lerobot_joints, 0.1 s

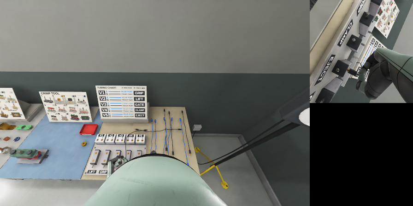R joints -94 -14 98 -79 -100 17, 303 201 93, 69 -69 -22, 71 70 1, 0, tips 22 47 129, 25 62 131, 8 54 76, -13 52 67. Torso joints 705. Base. Head 0 49. Camera 108 0 903, 66 0 -75, 0 -100 0
{"j1.pos": -94.0, "j2.pos": -14.3, "j3.pos": 98.0, "j4.pos": -78.9, "j5.pos": -100.3, "j6.pos": 16.6, "grip.pos": 0, "thumb_x.pos": 22.3, "thumb_y.pos": 47.2, "thumb_z.pos": 129.5, "index_x.pos": 25.3, "index_y.pos": 61.8, "index_z.pos": 130.5, "middle_x.pos": 8.3, "middle_y.pos": 54.2, "middle_z.pos": 75.8, "ring_x.pos": -13.4, "ring_y.pos": 51.8, "ring_z.pos": 67.1, "t1.pos": 705.0, "forward.pos": 0.0, "left.pos": 0.0, "turn_left.pos": 0.0, "pan.pos": 0.1, "tilt.pos": 48.8}

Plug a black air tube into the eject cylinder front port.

{"j1.pos": -93.9, "j2.pos": -13.9, "j3.pos": 96.2, "j4.pos": -78.6, "j5.pos": -100.0, "j6.pos": 17.9, "grip.pos": 0, "thumb_x.pos": 26.5, "thumb_y.pos": 70.9, "thumb_z.pos": 113.4, "index_x.pos": 30.2, "index_y.pos": 41.1, "index_z.pos": 114.8, "middle_x.pos": 8.3, "middle_y.pos": 54.3, "middle_z.pos": 75.8, "ring_x.pos": -13.4, "ring_y.pos": 51.1, "ring_z.pos": 67.5, "t1.pos": 704.8, "forward.pos": 0.2, "left.pos": 0.0, "turn_left.pos": 0.0, "pan.pos": 0.1, "tilt.pos": 48.8}
